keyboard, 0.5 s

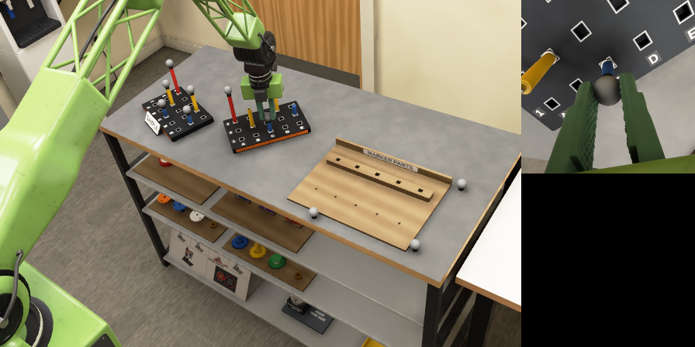R -124 966 1265, 1 100 1, 99 -1 -14, 22. Base. Camera 1034, -10 68 73, 99 15 0

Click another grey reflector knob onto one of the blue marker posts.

> z22
